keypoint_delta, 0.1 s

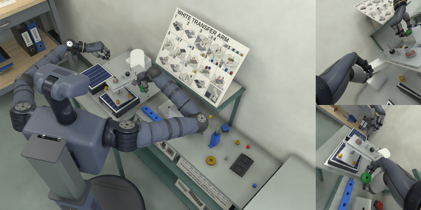R -97 1144 1034, 0 100 0, -51 0 86, 32, tips 15 22 124, 24 70 125, 6 69 125, -10 42 56, -22 42 51. L -314 1114 1247, 51 86 9, -85 51 -14, 0, tips 15 -41 124, 23 -50 125, 7 -50 125, -10 -41 61, -22 -40 55. Base. Camera 2101, -1 78 62, 100 2 0

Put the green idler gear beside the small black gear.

R459485532493500513507500488t501516497i499492498m500492498r500500500l501499501 L500500500t500496499i499502499m500502499r500500501l500500500 B500500500
